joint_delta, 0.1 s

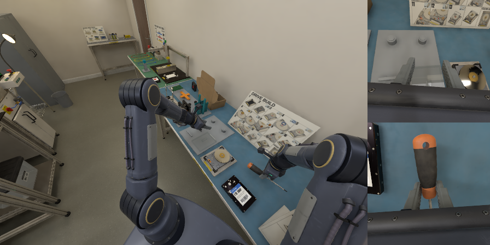R joints -25 47 -37 99 14 40 91, 486 -207 62, 1 4 -100, 97 -24 0, 26. L joints -1 33 -15 104 80 32 58, 585 174 166, 60 -53 -60, -62 -78 7, 50. Torso joints 580. Camera 44 40 736, 61 34 -72, 49 -87 0

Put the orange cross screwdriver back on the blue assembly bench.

R531539525503518450483491 L464535450444444441626500
